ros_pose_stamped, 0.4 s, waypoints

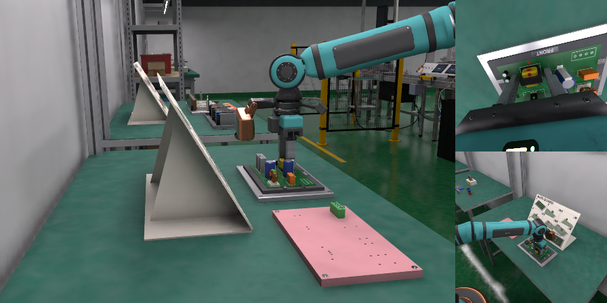R 682 -294 44, 0 0 -100, 10 99 0, 53. Camera 1104 711 321, -25 -94 -22, -96 26 -1
pose: {position: {x: 0.6817, y: -0.2942, z: 0.0438}, orientation: {x: -0.052, y: -0.999, z: 0.000, w: 0.001}}
gripper: {position: 0.0531}

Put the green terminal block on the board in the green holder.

pose: {position: {x: 0.6814, y: -0.2945, z: 0.0557}, orientation: {x: -0.050, y: -0.999, z: -0.001, w: 0.003}}
